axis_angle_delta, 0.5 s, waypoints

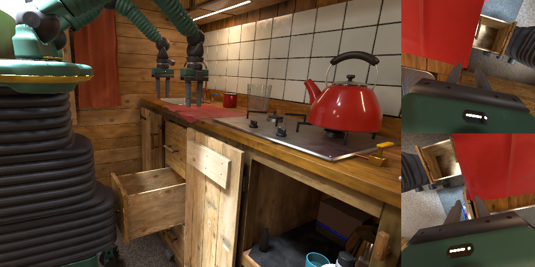R 585 -158 983, 0 0 -100, 100 9 0, 38. L 555 183 983, 0 0 -100, -100 -9 0, 38. Base. Camera 164 -1095 1117, 43 87 -25, 90 -43 4

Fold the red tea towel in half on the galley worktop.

right position: -1.4 -0.1 -2.4; rotation: 0.09 -1.00 0.01 32.2; gripper: 4.1
left position: -1.5 0.7 -2.4; rotation: 0.09 -1.00 0.00 32.5; gripper: 4.1
base: 0.0 0.0 0.0
